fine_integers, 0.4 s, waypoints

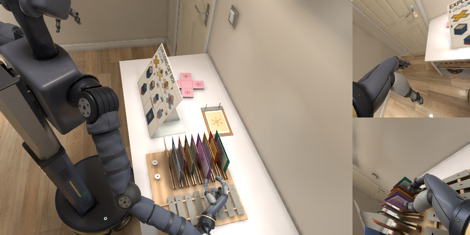R 269 -614 99, 57 82 0, 82 -57 7, 33, tips 15 22 125, 23 71 126, 6 70 125, -10 40 66, -21 39 60. L 317 374 343, 0 0 -100, -100 0 0, 96, tips 15 12 123, 21 -106 124, 4 -106 125, -13 -107 122, -28 -104 102. Base. Camera -168 -729 1002, 50 38 -78, 66 -75 6
26861,-61425,9898,-16315,-9181,-16891,3301,1502,2249,12474,2346,7057,12550,642,7042,12523,-978,4005,6579,-2132,3934,5961,31716,37394,34254,-22212,22213,3,9600,1502,1198,12309,2112,-10565,12424,399,-10619,12530,-1256,-10690,12154,-2815,-10436,10223,0,0,0

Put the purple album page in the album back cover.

29489,-57695,9939,-16318,-9183,-16889,3310,1532,2198,12500,2344,7062,12548,639,7010,12524,-981,4047,6565,-2076,3914,5919,31716,37395,34255,-22212,22212,3,9600,1502,1198,12309,2112,-10565,12424,399,-10618,12530,-1257,-10690,12154,-2815,-10436,10223,1,-2,3
